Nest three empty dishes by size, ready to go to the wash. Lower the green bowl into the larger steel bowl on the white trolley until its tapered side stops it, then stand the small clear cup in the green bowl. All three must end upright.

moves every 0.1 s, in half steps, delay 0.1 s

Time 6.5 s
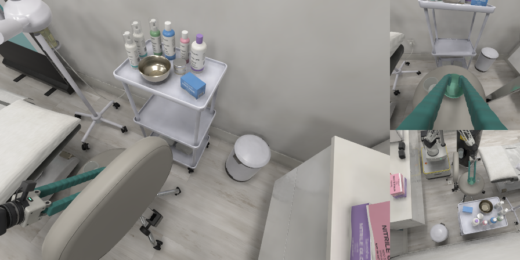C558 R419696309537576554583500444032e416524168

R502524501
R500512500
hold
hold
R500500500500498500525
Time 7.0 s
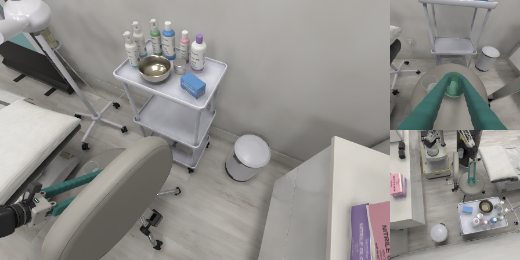C558 R420700309537576554583500444032e415526171

R502502501
hold
R500500500
hold
hold
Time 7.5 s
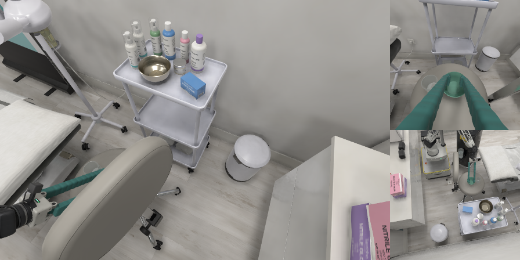C558 R420700309536576554583500444043e415526171

hold
hold
hold
R500494500
R501472503
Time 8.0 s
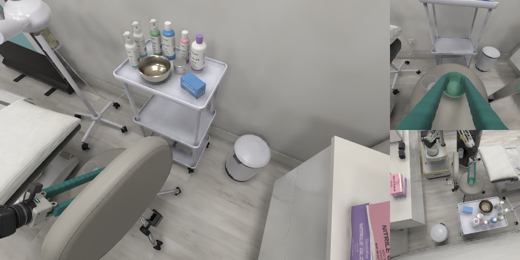C558 R420700309536576554583500444051e415526171

R504444508
R509420518
R514410528
R520404542
R522402551
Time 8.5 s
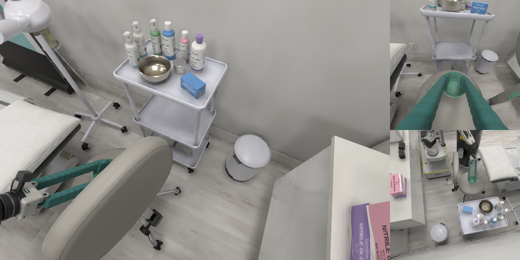C558 R422683314536576554583500444051e420521165

R528406559
R528410563
R530414566
R531416568
R532418573503498499500
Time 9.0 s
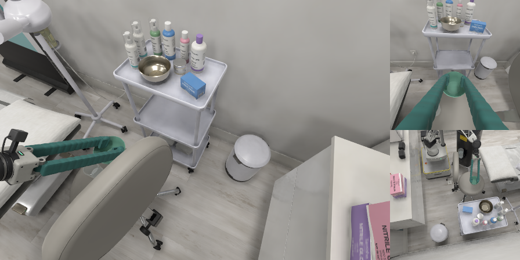C558 R429660330535577553583500444051e426520164

R533418575504494499500
R534420573504490499500
R533418575505486497500
R531420577505484497500
R532422577504482499500
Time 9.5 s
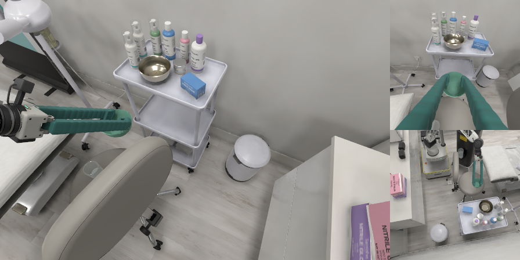C558 R437639349531577556587500451052e431522169

R534424578504480499500
R537428583504478499500
R536434587504478499500
R537440589504478499500
R538446592505478497500
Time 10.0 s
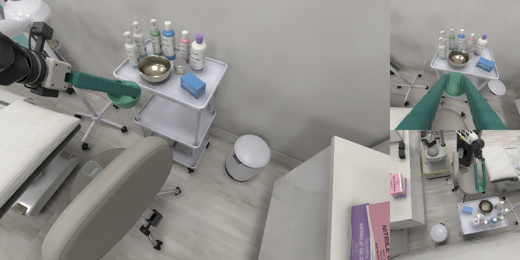C558 R445620370520577560595500467052e439526178

R542452595505480497500
R541464597506480500500
R540474599506480500500
R540484594506482500500
R534494586504482499500
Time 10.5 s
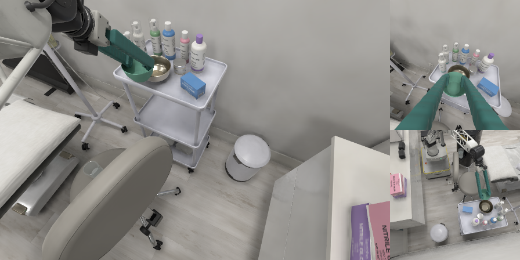C558 R456611395509577563599500485052e448539198

R531502575506484500500
R526508565506488500500
R522506551506492500500
R515506538
R508500521
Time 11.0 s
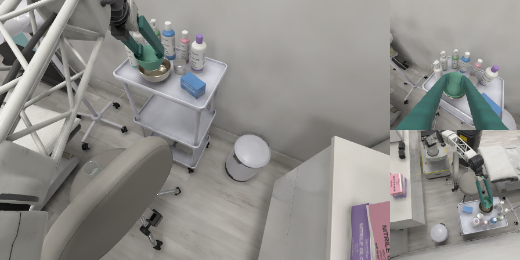C558 R463612411502576565600500496052e456557216

R503500509
hold
hold
R501498498500500500500
hold
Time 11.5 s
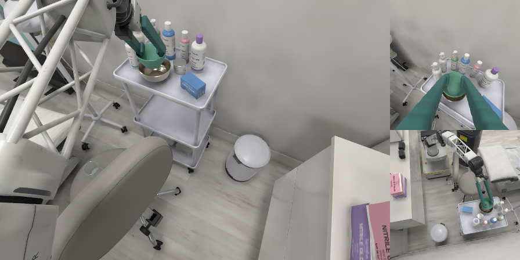C558 R463612413502575566600500496052e456559218

R500500500
hold
R501510503
R502528507
R503544511
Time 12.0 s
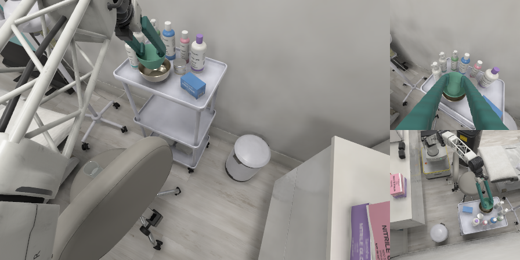C558 R463613414502576565600500496052e456559218

R502550513
R503548509
R503542505
R502536501
R500528500
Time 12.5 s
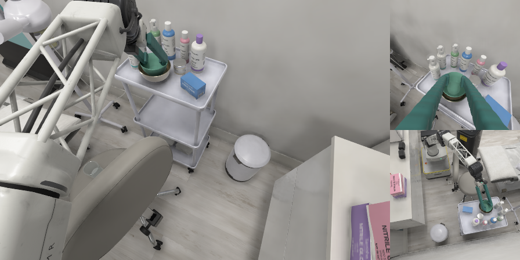C558 R464625416502575566600500496052e457560219

R500524500
R501516498
R501510498
hold
hold
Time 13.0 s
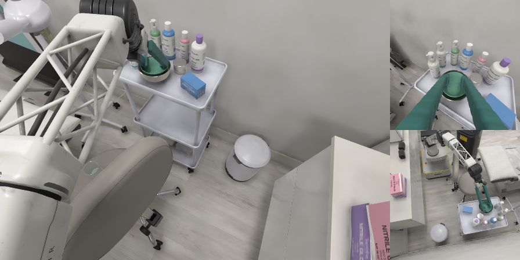C558 R464630416502575566600500496052e457559218

R500502500500500500490
R500502500500500500490
R500502500500500500490
hold
hold
R500504500500500500490
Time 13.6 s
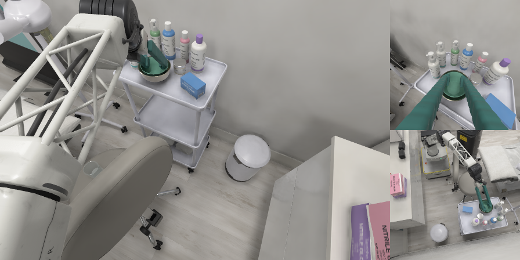C558 R464630416502575566600500496043e457559218

R500502500500500500490
hold
hold
hold
hold
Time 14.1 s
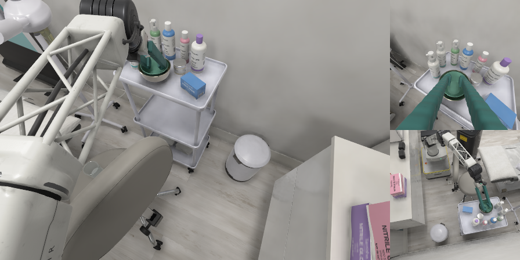C558 R464631416502575566600500496031e457559218

hold
R501488498
R500468494
R500452487
R500450479
R500466481
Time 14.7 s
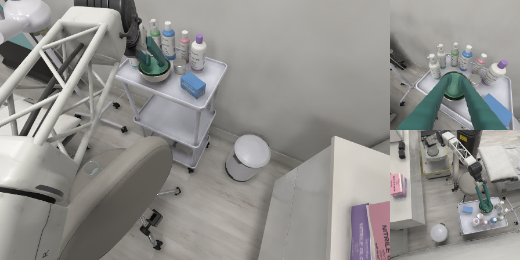C558 R464625415502575566600500496032e456558217

R499482489
hold
hold
hold
R489500476500500500540
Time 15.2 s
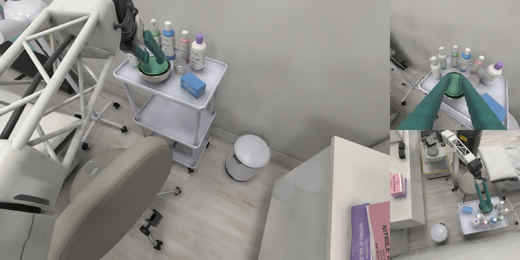C558 R464620412502575566600500496032e456556215

R474500450500500500540
R460494427500502500540
R452508418498504499540
R446516410498506499540
R445524407496506499536
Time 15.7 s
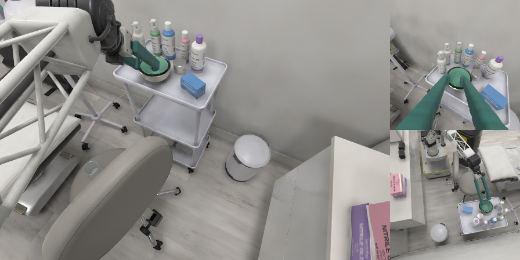C558 R456621400503574567600500495050e452541200

R443534409496506501500
R446544412494506500500
R447548414494506500500
R448554419494506500500
R447558421496508501500
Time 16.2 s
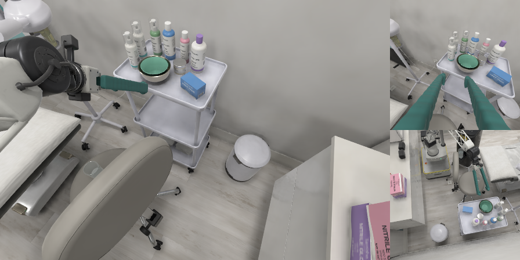C558 R442631376507574567599500489086e444527180

R449562423496508501500
R448566425496506501500
R450568426496506501500
R450568426496506501500
R447566427496506501500
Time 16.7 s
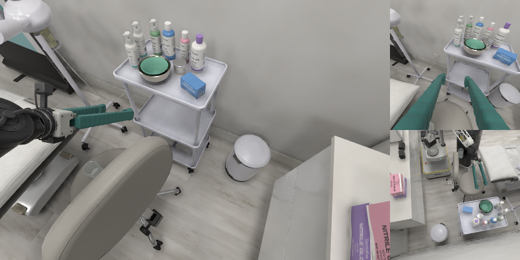C558 R428647357511574566599500483086e437521169

R449570429496506501500
R447568429496504501500
R445568428
R445568428
R444568430
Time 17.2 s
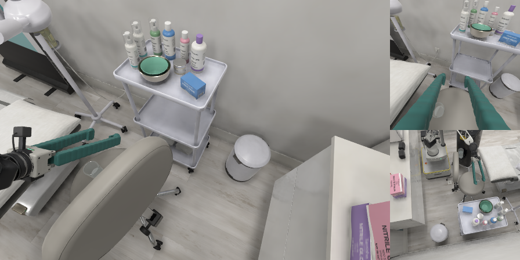C558 R414664338514574565598499480086e429519163

R444566432
R448562440
R452554445
R459548451
R464540460
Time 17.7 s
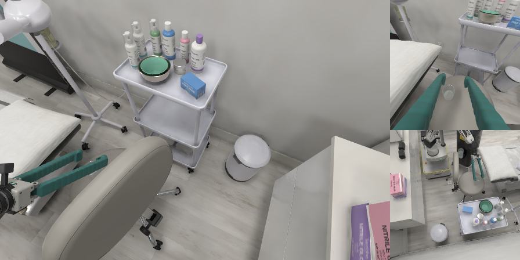C558 R400680322514575565598499479086e422519161

R470534468
R479526474
R488514486
R495506494
hold
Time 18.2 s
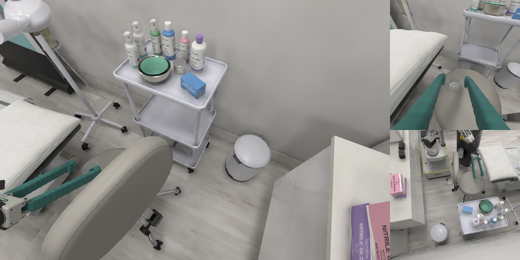C558 R393688314514575565598499479086e417520161

hold
hold
R503508516
R506518529500502500500
R507530531
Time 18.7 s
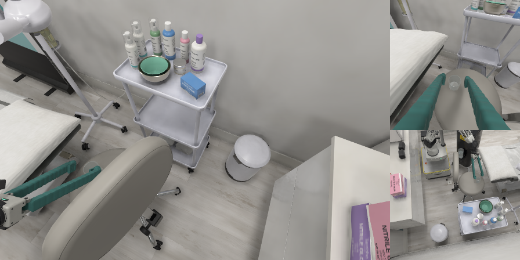C558 R393688315514576564598500480086e417520162

R504528522
R503526511501500503500
R501522504
R502512501
R500504500
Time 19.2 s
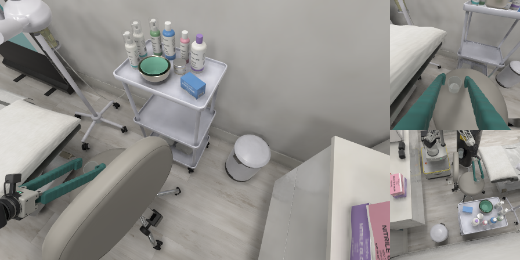C558 R395696320514576564598501478086e416524169

hold
hold
hold
R500500500500500500466
hold
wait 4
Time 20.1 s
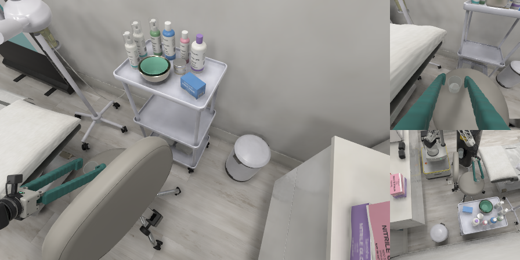C558 R394696320514576564598501479082e416525170

hold
hold
hold
hold
hold
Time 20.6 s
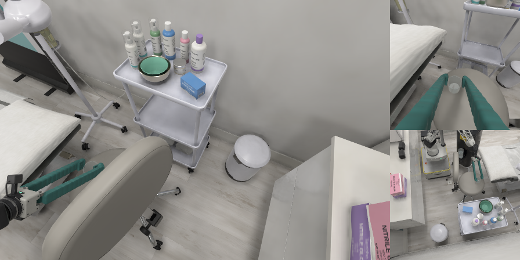C558 R394696320514576564598501479062e416525170

hold
R504484501
R508460502
R523434507
R542420513
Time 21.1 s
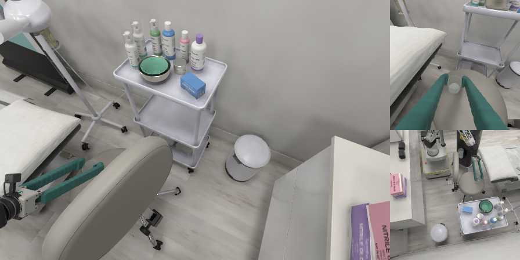C558 R395693320514576564598501479062e417523168

R559414520
R570414524
R576418530501502498500
R578420531
R577422535
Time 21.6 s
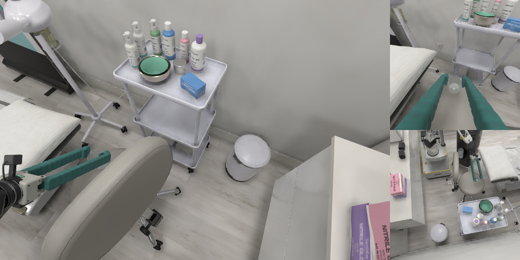C558 R410672326513576563598501479062e428517159

R575420540
R571420547
R565418554503500497500
R557418560503498497500
R553420565503496497500
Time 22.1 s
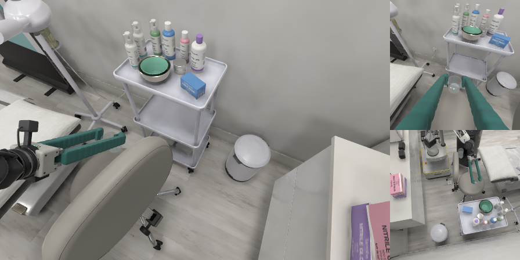C558 R429651337513576563598501479062e437515156

R549420570503496499500
R544420574504496499500
R541422578504496499500
R538422579505494497500
R537426583505494497500
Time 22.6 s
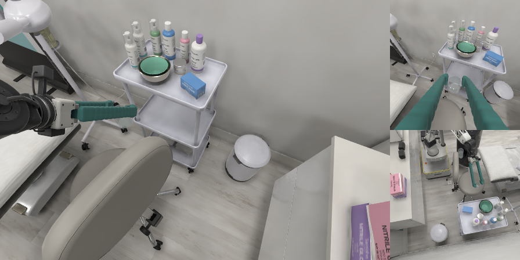C558 R440631355511577563599500483062e443518164

R534430586504494499500
R537436589504494499500
R538442594504492499500
R539450598507494498500
R542460601507494498500
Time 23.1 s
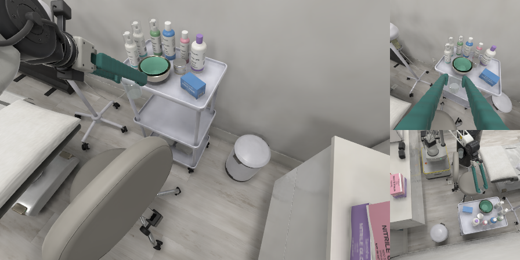C558 R450613377507577563599500489062e447528182

R540472599507494498500
R540486592506494500500
R534498584506496500500
R530506572506496500500
R525510560
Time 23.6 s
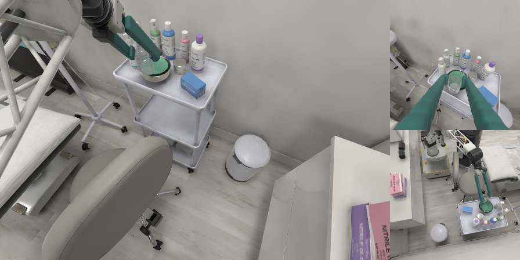C558 R459607401504577564600500495061e453547206

R519508548
R513506531
R506504514503500499500
R503498503
hold
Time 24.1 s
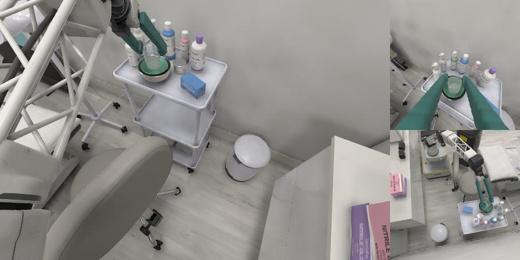C558 R464609411503576565600500496061e456557217

hold
R499522510
R500544521499500502500
R499560523
R500552515
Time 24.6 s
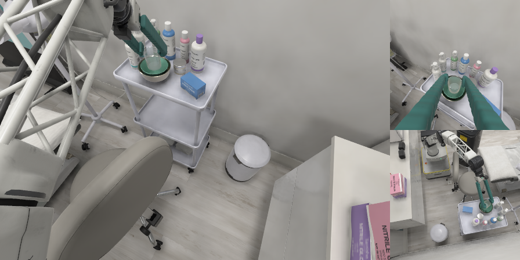C558 R464613413503576565600500496061e456559218

R500540506
R501538503500498500500
R500528500
R500518500
R500510500
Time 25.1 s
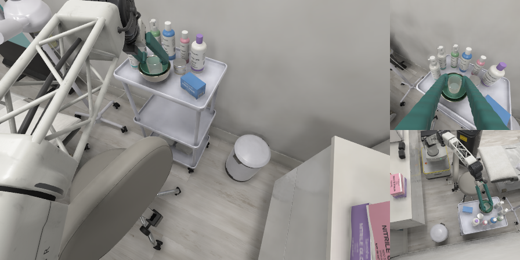C558 R464624416502575566600500497062e456559218

hold
hold
R500500500500500500500
hold
hold
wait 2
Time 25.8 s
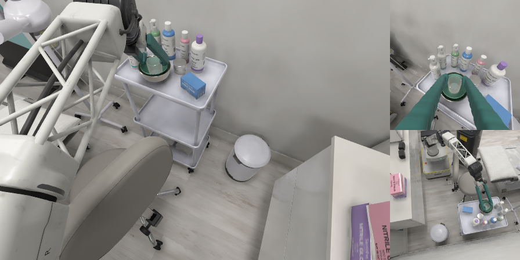C558 R464625416502575566600501497061e457559218

hold
hold
hold
R500500500500500500516
hold
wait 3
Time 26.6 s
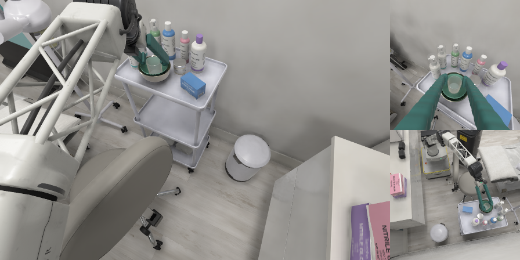C558 R463625416502575566600501497070e457559218

hold
R501494498
R501476490498500499500
R500456479
R499440464
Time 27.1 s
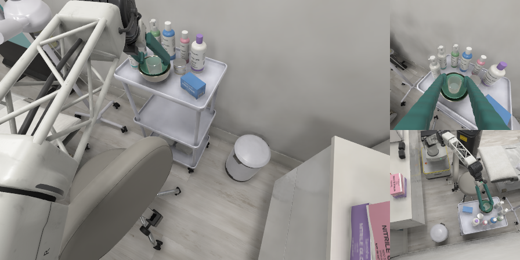C558 R464623415502575566600500497078e457559218

R498434451
R498436441
R499444437
R497456442
R499462449
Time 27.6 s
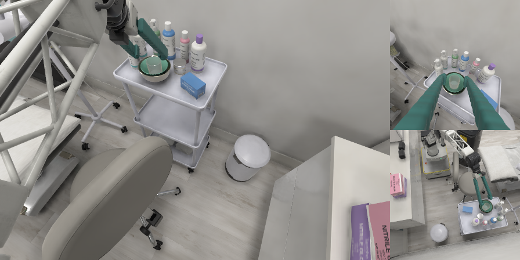C558 R463608403502575566600500497078e456546206

R498470460
R499476468
R499488483
hold
hold
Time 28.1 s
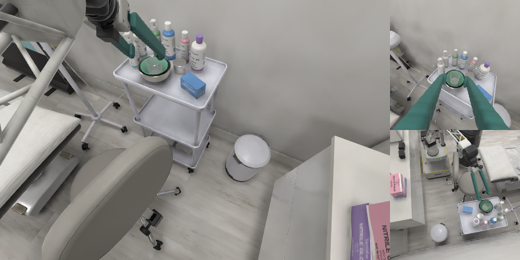C558 R463600393502575566600500497078e456538196

hold
hold
hold
hold
hold
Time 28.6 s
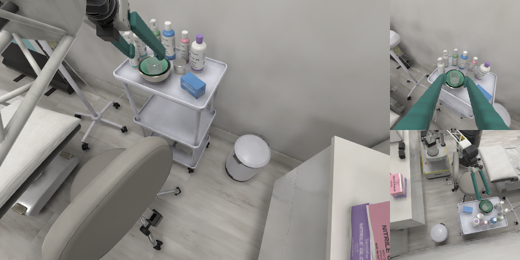C558 R463601393502576565600500497078e456539197

hold
hold
hold
hold
hold
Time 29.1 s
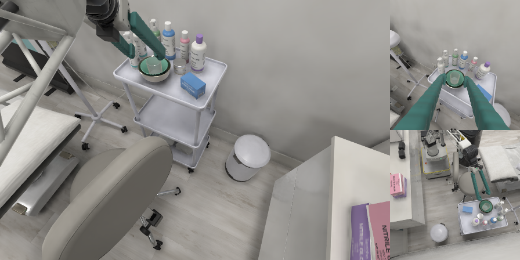C558 R463601393502576565600500497078e456539197

done
